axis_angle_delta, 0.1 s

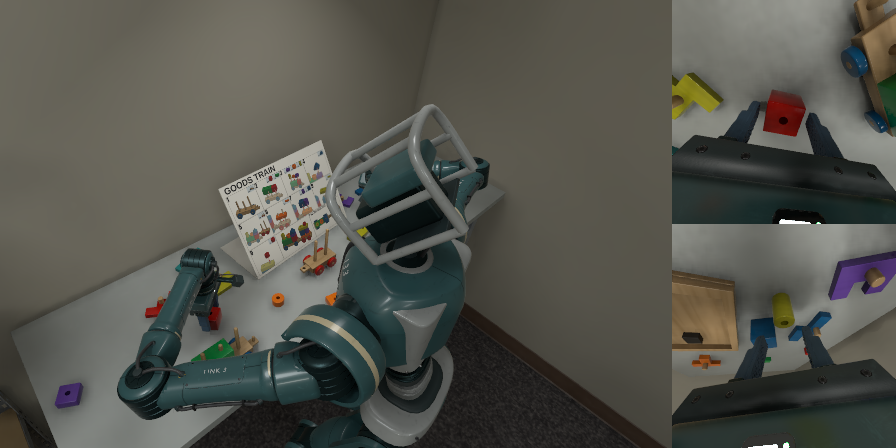R 355 -566 73, 15 -54 -83, 96 28 0, 49. L 456 159 37, -1 0 -100, -50 87 0, 65. Base. Camera -111 532 938, 37 -65 -66, -83 -55 8

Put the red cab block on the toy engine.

right position: 0.0 0.0 0.0
left position: 0.0 0.0 -0.5; rotation: -0.30 -0.92 -0.26 0.1
base: 0.0 0.0 0.0
